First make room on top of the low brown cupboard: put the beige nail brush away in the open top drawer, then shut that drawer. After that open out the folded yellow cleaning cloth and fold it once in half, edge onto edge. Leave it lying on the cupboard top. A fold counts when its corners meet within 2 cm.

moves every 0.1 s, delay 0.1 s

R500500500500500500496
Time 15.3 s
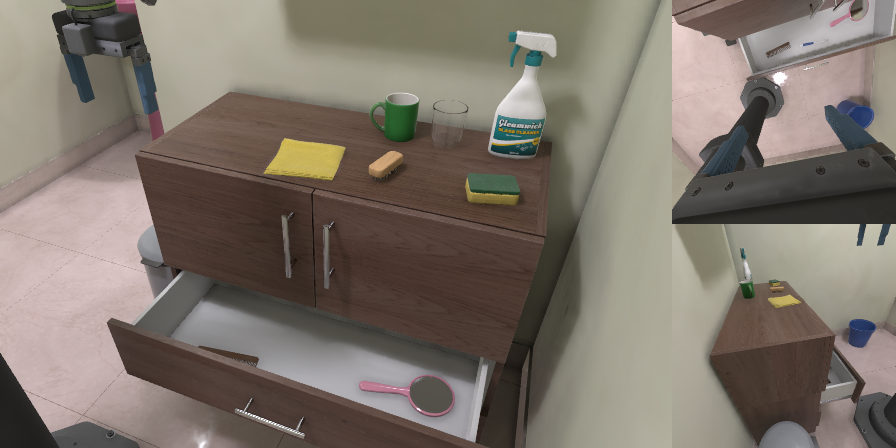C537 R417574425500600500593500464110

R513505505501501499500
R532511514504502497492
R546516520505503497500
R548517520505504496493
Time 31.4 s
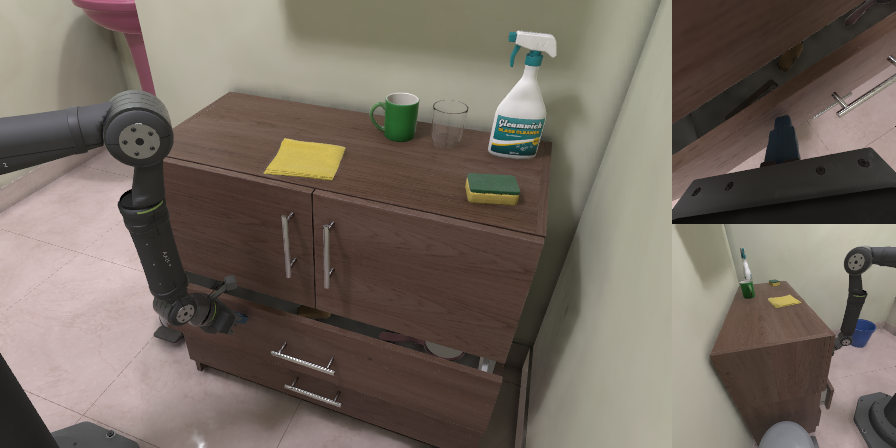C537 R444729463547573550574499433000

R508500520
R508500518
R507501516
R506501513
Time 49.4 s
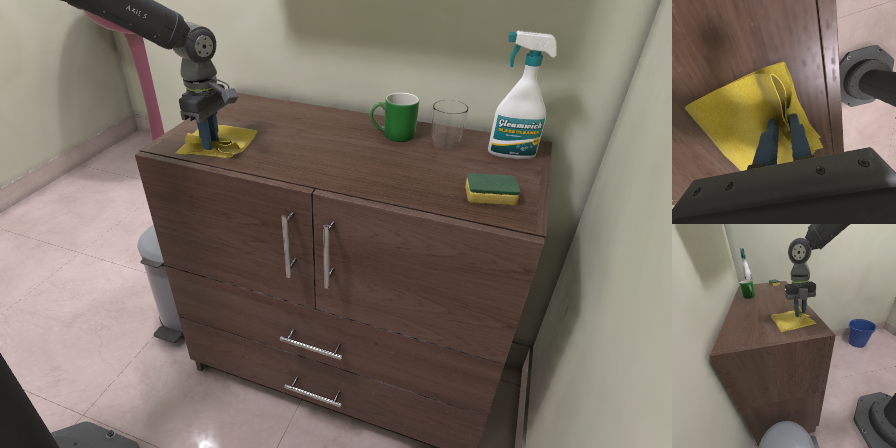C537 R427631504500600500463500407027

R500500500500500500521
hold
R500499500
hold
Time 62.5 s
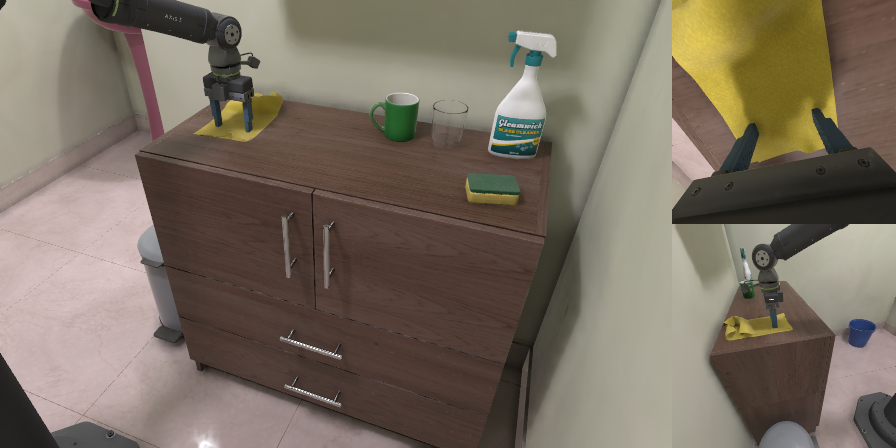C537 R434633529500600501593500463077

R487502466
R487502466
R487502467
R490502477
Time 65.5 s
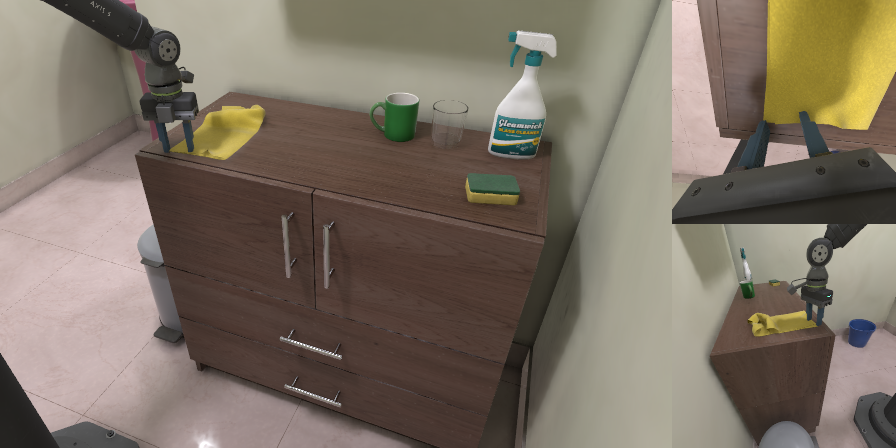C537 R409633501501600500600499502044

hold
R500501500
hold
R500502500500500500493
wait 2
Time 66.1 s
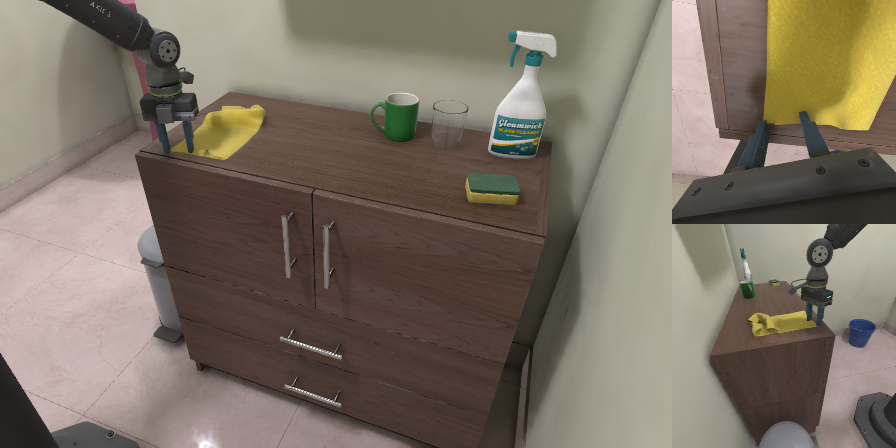C537 R409633501501600500600499502044

hold
R500501499500500500493
hold
R500501500500500500497
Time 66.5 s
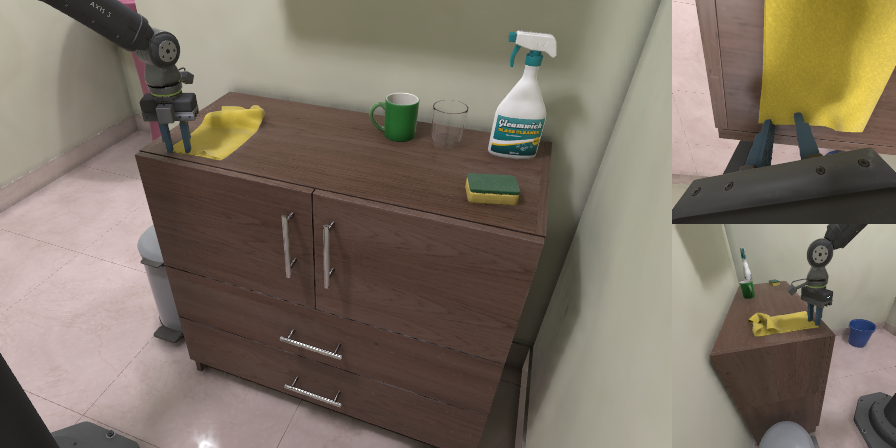C537 R409633501501600500600499502030

hold
R499501500500500500494
hold
R500501500500500500490
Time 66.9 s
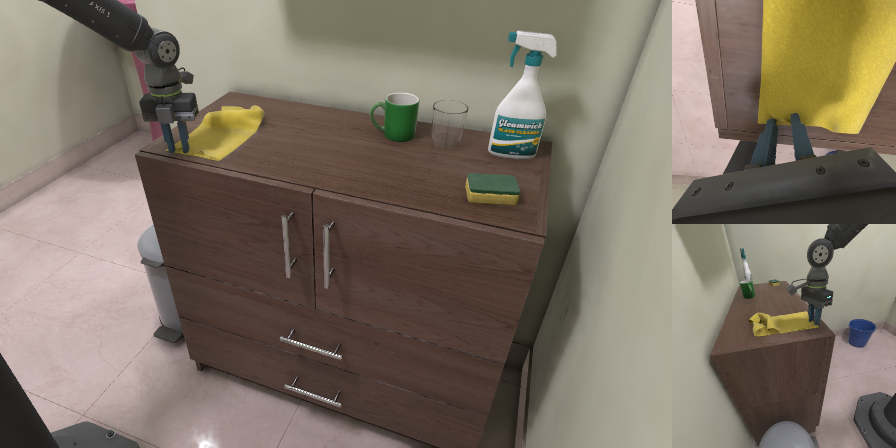C537 R409633501501600500600499502021

R500501500500500501490
R500501500500500501494
R500501500500500500494
hold
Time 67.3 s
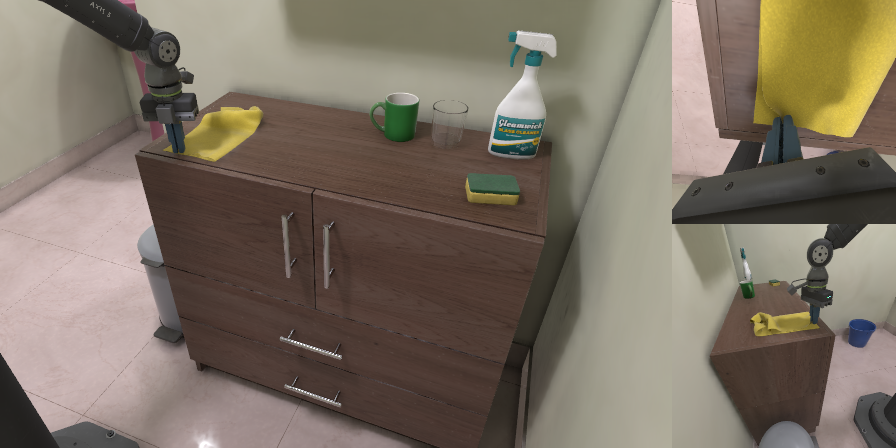C537 R409633501501600500600499502003

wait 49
R500501499499500500497
hold
hold
hold
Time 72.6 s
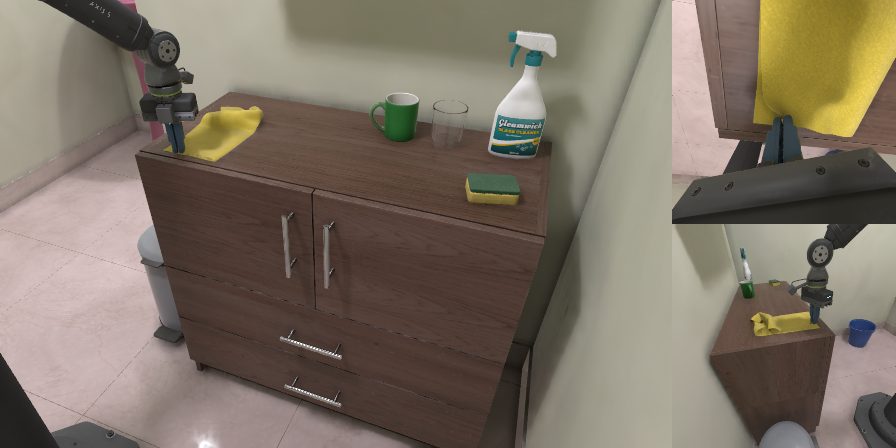C537 R409633501501600500600499502003

hold
hold
hold
R505488498503502507500
R511475496505503514500
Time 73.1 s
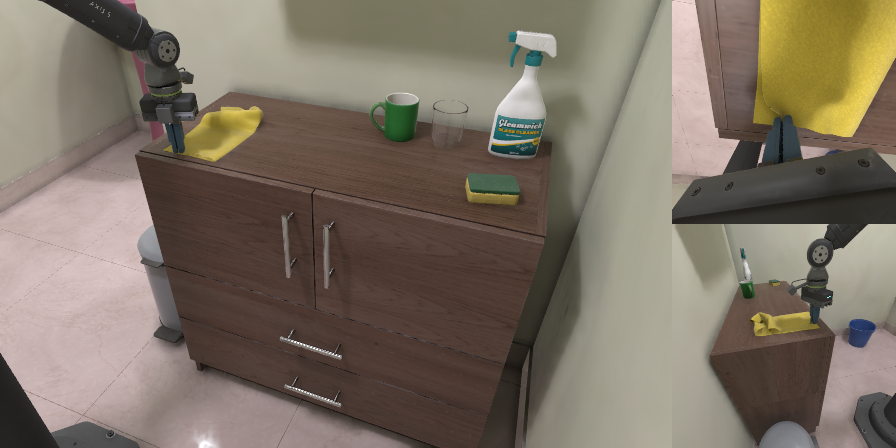C537 R410631501498600501600502501002

R516469493506505517500
R519469492505506516500
R527470490504507515500
R533472488502509514500
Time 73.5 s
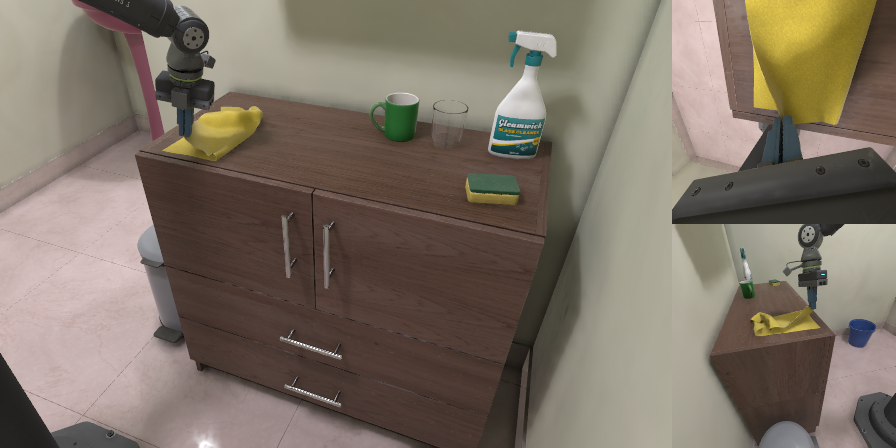C537 R419618497475596510596526494002

R538479485500511510500
R541488484498512506500
R545498483496512502500
R545507483494512498500
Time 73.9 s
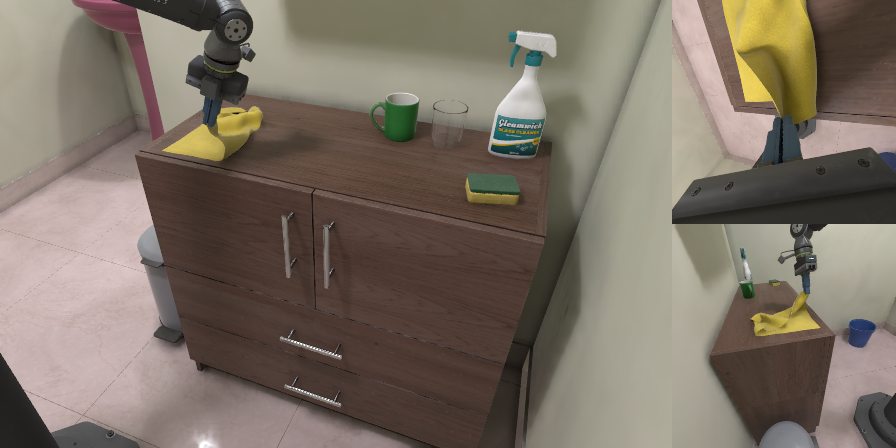C537 R436612491467593513591535477002

R545515482493513494500
R543522483493513491500
R539528485493511489500
R534531487493510488500
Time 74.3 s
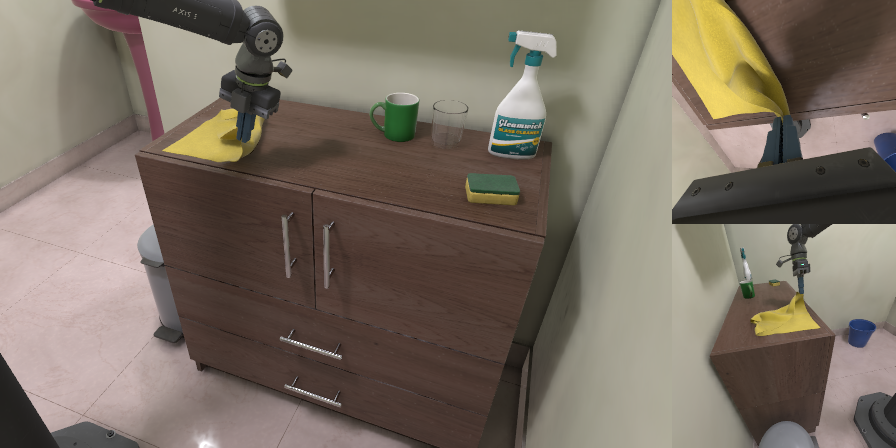C537 R455621483479597508588522458002

R528529489495509490500
R523524491496507492500
R514515495498504495500
R504505499
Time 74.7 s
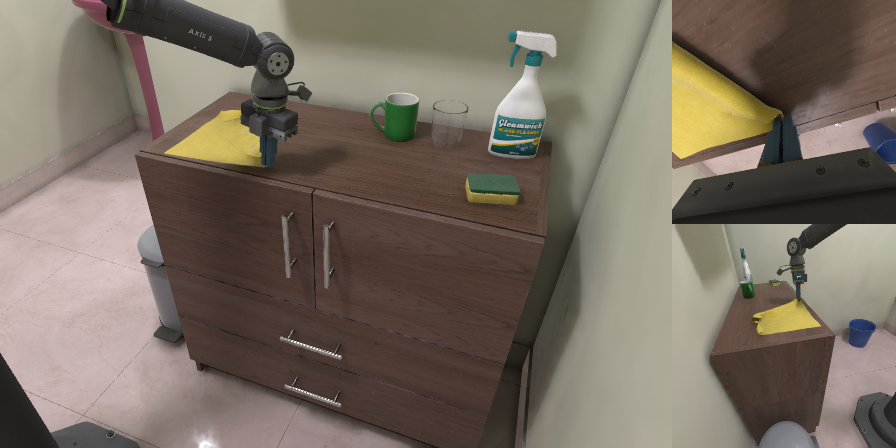C537 R464630479491599504585510448002

hold
hold
R501501500
R502502499499500500520
hold
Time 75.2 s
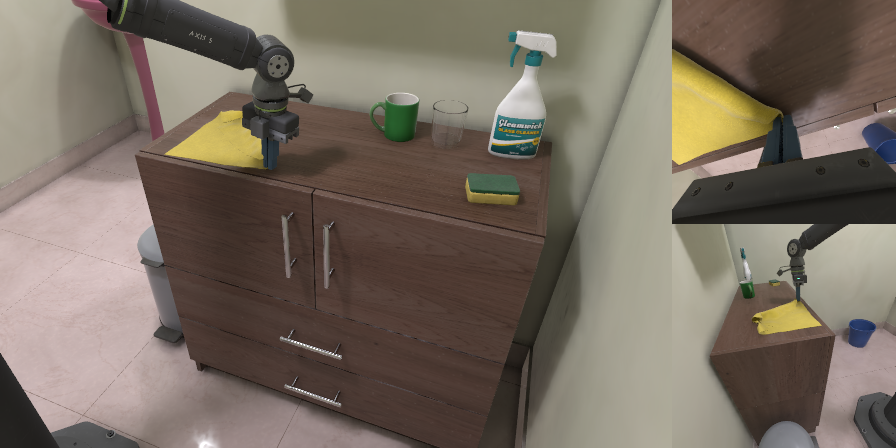C537 R465631479491600504585510448002

R501500500
hold
R500500500
hold
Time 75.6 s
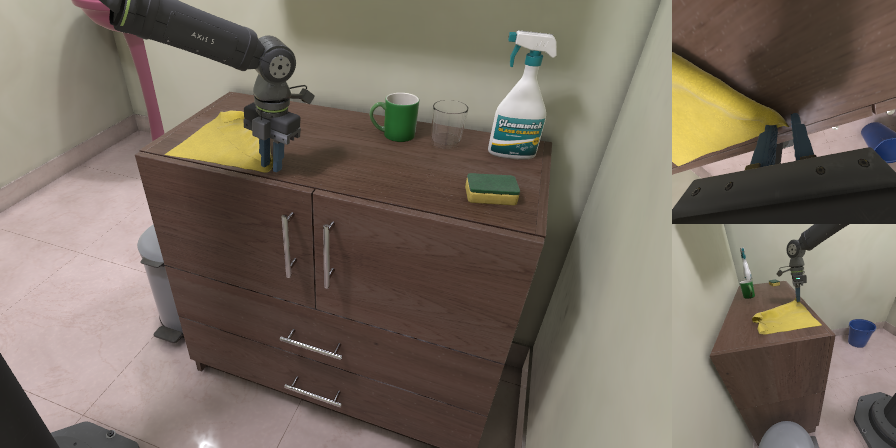C537 R465631479491600503585509448022

R500498500500500500515
R500488501500499499500
R500477502500497498506
R497475506499493496500
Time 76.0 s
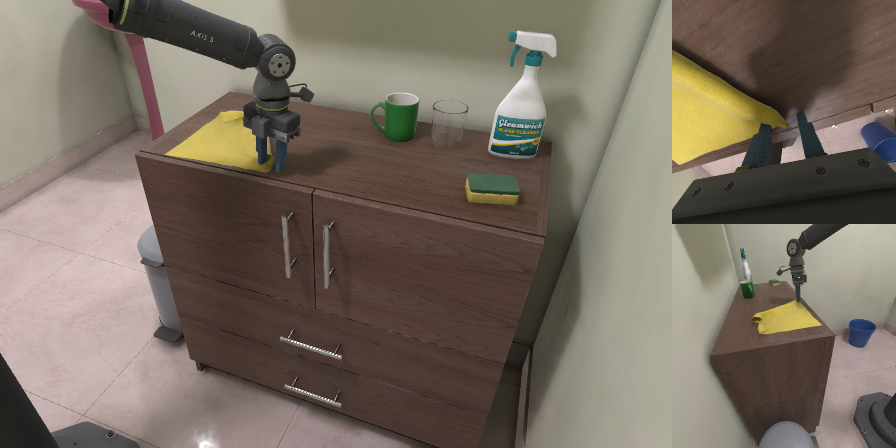C537 R465628479492600503586508449043

R494478512498489494500
R486485522498487495500
R480492531498489496500
R475499538499491497500
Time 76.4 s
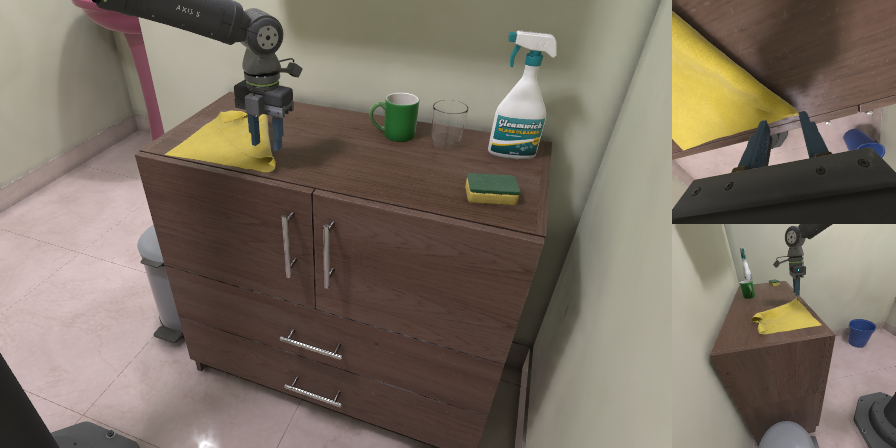C537 R461620486499600500593501463043

R473502539500494499500
R472503540500495500500
R472503539500495500500
R472503540500495500500
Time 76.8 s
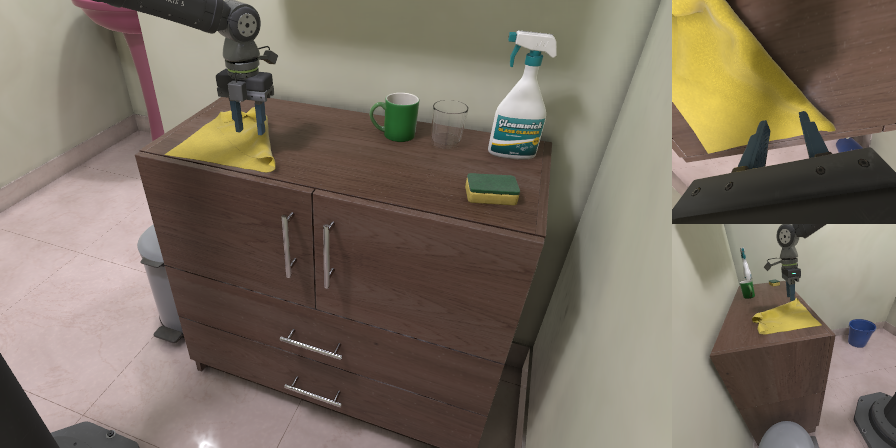C537 R449620503501600499596499472043

R472504541500495500500
R472504540500495499500
R471503540500495499500
R472503540500495500500
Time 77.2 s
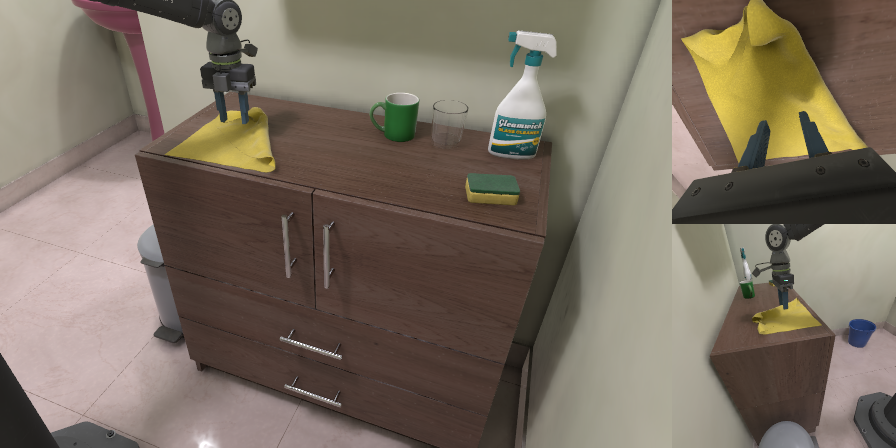C537 R437622521502600499598498479043

R474504538500495500500
R485502523
R494501508
hold
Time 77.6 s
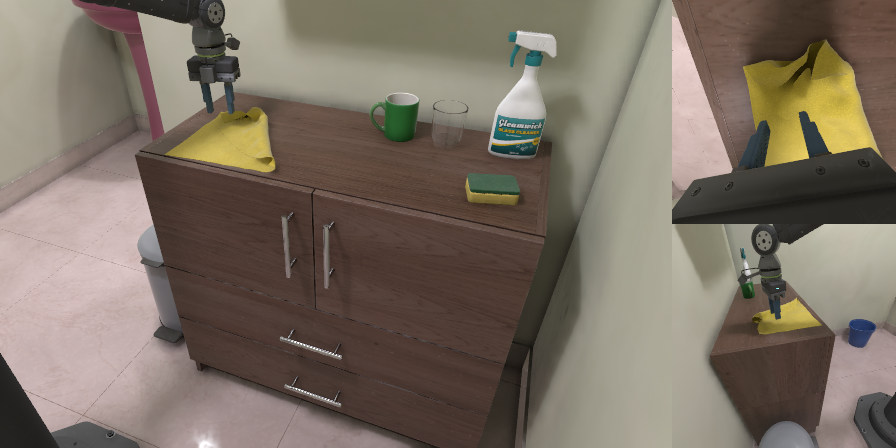C537 R428623534503600499599497485043

hold
R499512498501502501500
R497523496501504502500
R498524497501504502500
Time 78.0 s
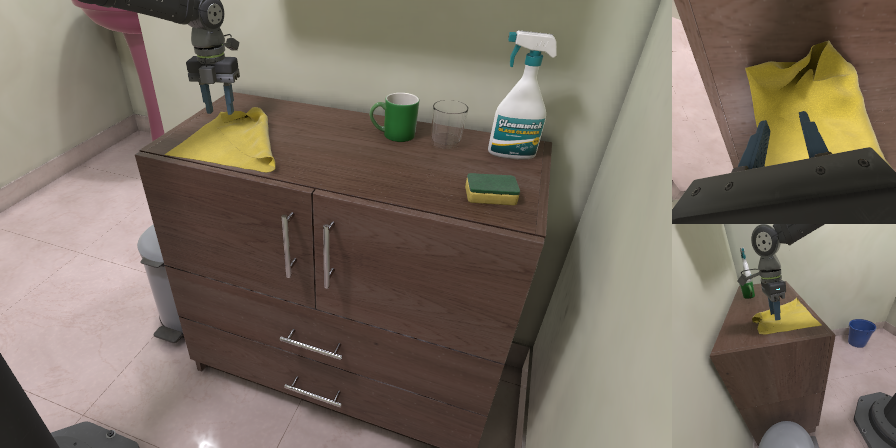C537 R428627533501600500598499483043

R499517499
R500510500
hold
hold
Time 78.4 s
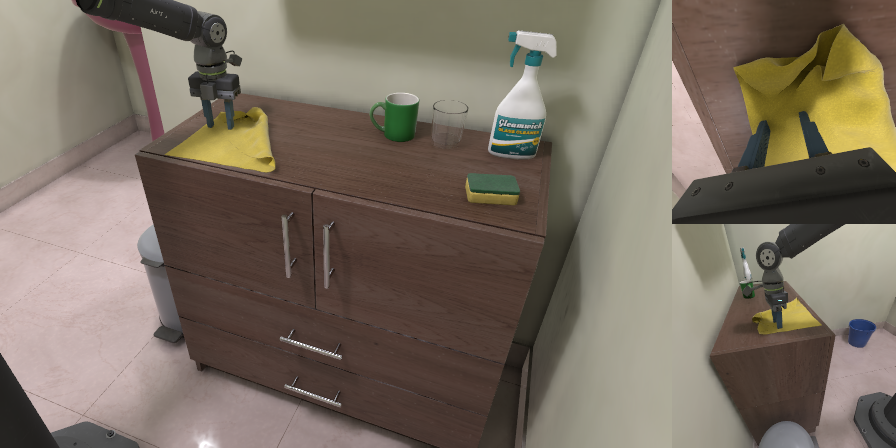C537 R428633532500600500598500480043

R500500500
hold
R500501500
R500502500
R500502500500500500494
hold
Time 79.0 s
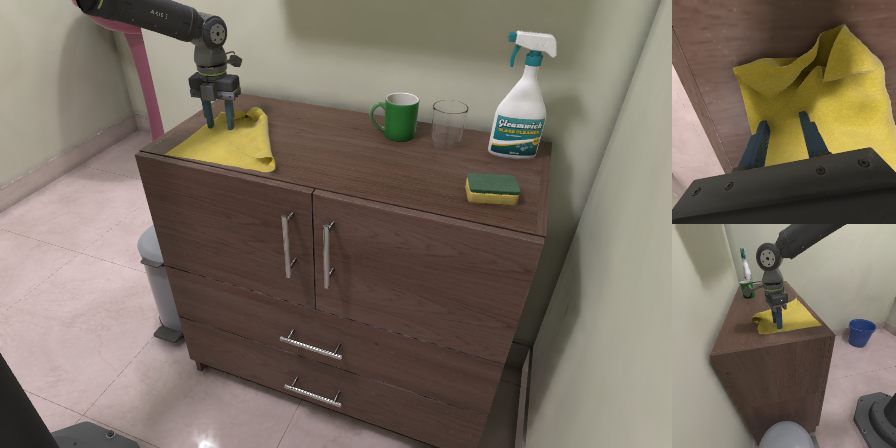C537 R428633532500600500598500480043

R500501500500500500493
hold
hold
hold
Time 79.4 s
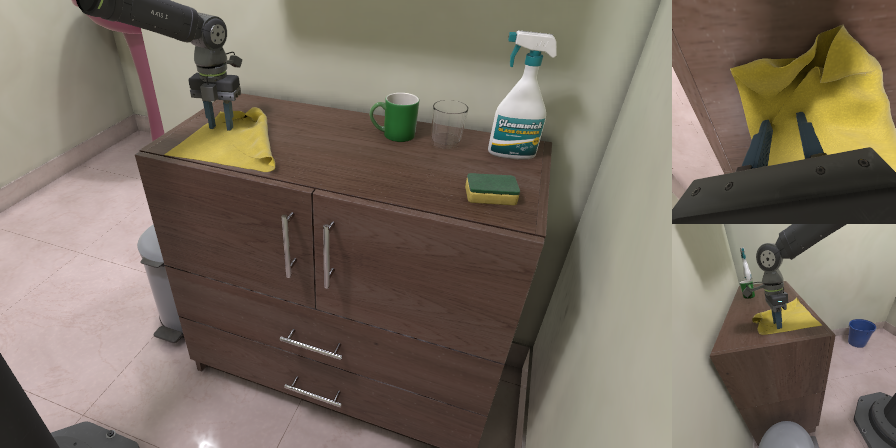C537 R428633532500600500598500480036

R500501500500500500492
hold
hold
hold
R500501500500500500493
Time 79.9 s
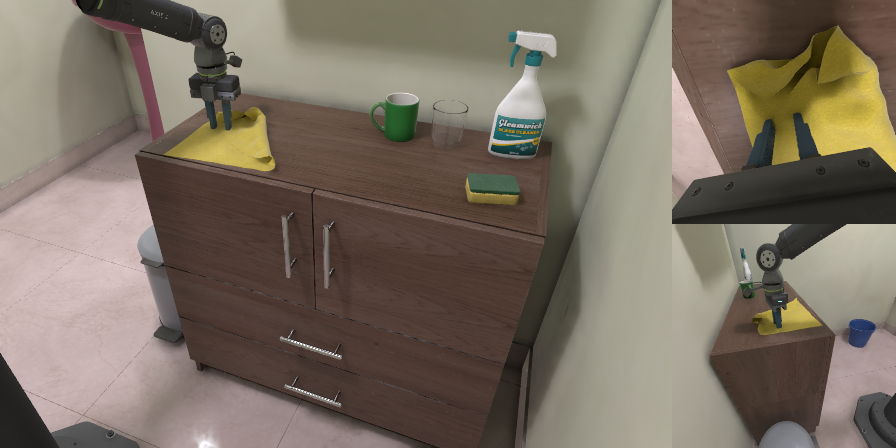C537 R428633532501600500598499480028

hold
R499501500500500500490
R499501500500500500490
R500501500500500500494
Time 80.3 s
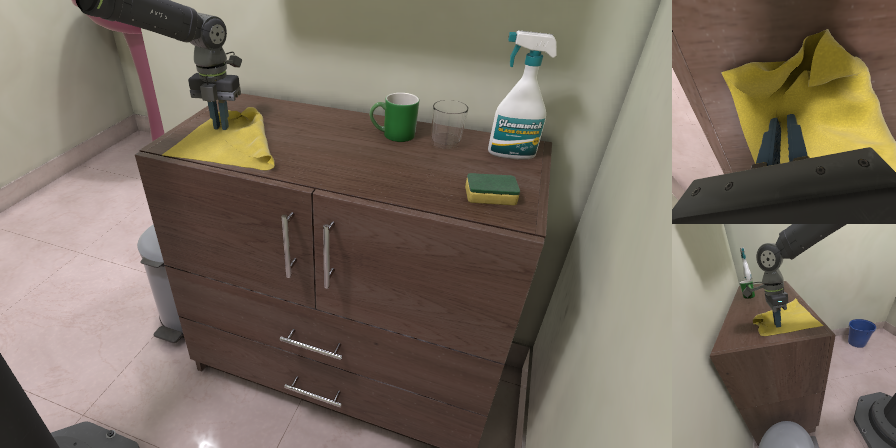C537 R427633532501600500598499480012

R500501500500500501494
R500501500500500501494
hold
R500501500500500500495
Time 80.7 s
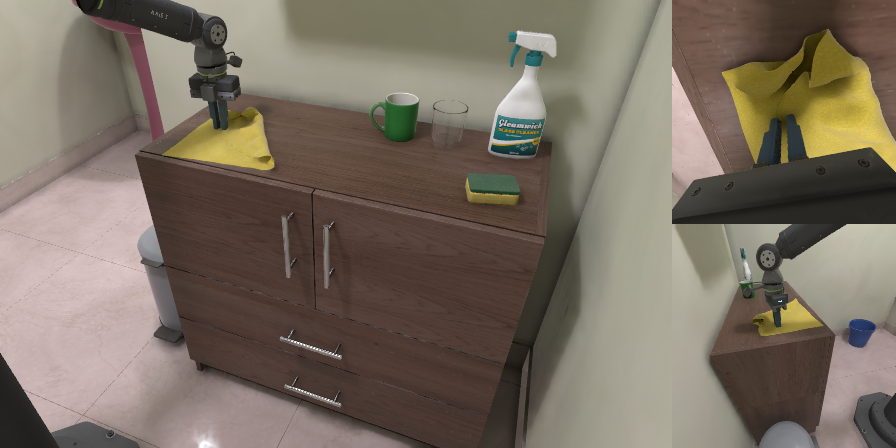C537 R428633532500600500598500480002

hold
hold
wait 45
R500501500500500500497
hold
